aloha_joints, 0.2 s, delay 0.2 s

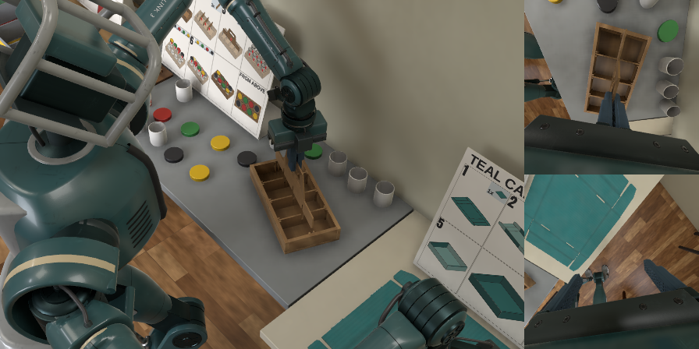R joints 95 54 -75 84 -89 109 -150, 500 -344 263, 0 0 -100, 0 -100 0, 110. L joints -48 142 34 113 115 -56 156, 419 223 141, -1 0 -100, 97 25 0, 2. Torso joints 357. Base. Camera 269 -727 1124, 6 68 -73, 100 -8 1
[-0.830, 2.483, 0.597, 1.971, 2.002, -0.984, 2.715, 0.02, 1.656, 0.950, -1.312, 1.468, -1.553, 1.902, -2.613, 1.00, 0.357, 0.000, 0.000, 0.000]

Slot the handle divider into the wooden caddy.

[-0.848, 2.487, 0.592, 1.964, 1.991, -0.971, 2.708, 0.00, 1.656, 0.950, -1.312, 1.468, -1.553, 1.902, -2.613, 1.00, 0.357, 0.000, 0.000, 0.000]
